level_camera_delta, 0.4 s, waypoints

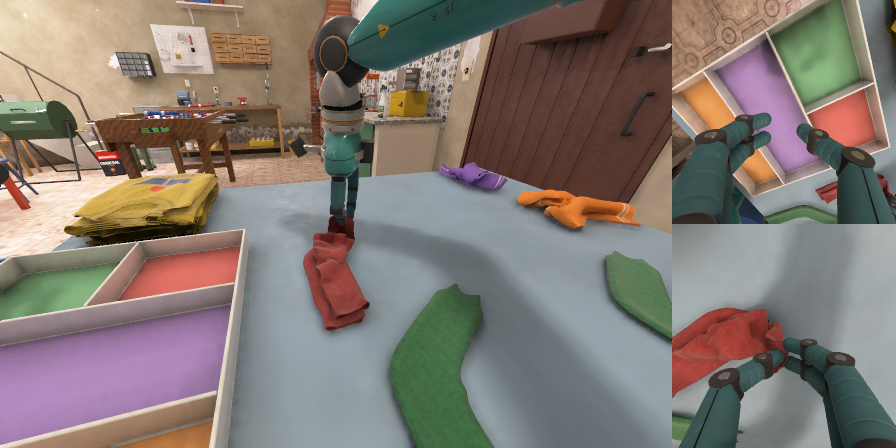R 12 191 383, 1 99 12, 22 -12 97, 0, tips 0 -7 144, 12 7 146, -12 7 145. L -311 100 151, 0 100 0, 27 0 96, 27, tips 0 23 146, 12 -22 147, -12 -22 147. Base. Head -14 29. Camera 243, 0 48 88, 100 0 0

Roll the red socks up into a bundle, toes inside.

R491495467507493498500t500504498i500495498m500497499 L500500500t500500500i500500500m500500500 B500500500
